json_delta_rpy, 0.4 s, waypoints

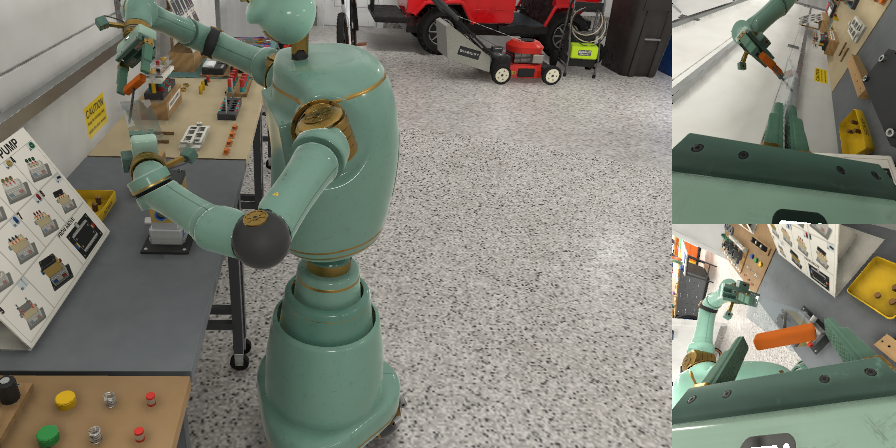R 458 -154 1189, 11 78 -62, 58 -56 -59, 101. L 444 59 1119, 15 -98 11, 2 -11 -99, 5. Base. Camera 342 1269 1567, -24 -84 -49, -97 25 4

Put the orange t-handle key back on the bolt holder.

{"right": {"position": {"x": 3.0, "y": 23.3, "z": -19.4}}, "left": {"position": {"x": 0.0, "y": 0.0, "z": 0.4}, "rotation": {"roll": -0.3, "pitch": 0.0, "yaw": 0.0}, "grip": 0.00}, "base": {"forward": 0.2, "left": 0.0, "turn_left": 0.0}}
